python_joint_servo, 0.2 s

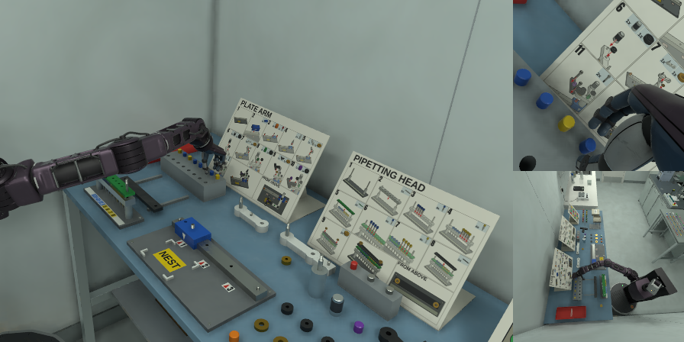R joints 110 42 -118 54 98 -52 20, 666 -346 81, 0 0 -100, 99 -13 0, 29, tips 13 18 105, 20 59 105, 6 60 105, -9 33 55, -18 33 50. Torso joints 532. Base. Camera -433 -1224 800, 75 48 -45, 56 -82 7
arm.servo_j([1.915, 0.739, -2.059, 0.942, 1.718, -0.906, 0.341])
arm.gripper.move(0.029)
arm.move_thumb(0.013, 0.018, 0.105)
arm.move_index(0.020, 0.059, 0.105)
arm.move_middle(0.006, 0.060, 0.105)
arm.move_ring(-0.009, 0.033, 0.055)
arm.move_little(-0.018, 0.033, 0.050)
torso.move(0.532)
base.move(0.000, 0.000, 0.000)

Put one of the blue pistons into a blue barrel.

arm.servo_j([1.907, 0.744, -2.065, 0.949, 1.716, -0.891, 0.346])
arm.gripper.move(0.023)
arm.move_thumb(0.013, 0.025, 0.103)
arm.move_index(0.020, 0.056, 0.105)
arm.move_middle(0.005, 0.057, 0.104)
arm.move_ring(-0.009, 0.034, 0.054)
arm.move_little(-0.018, 0.033, 0.049)
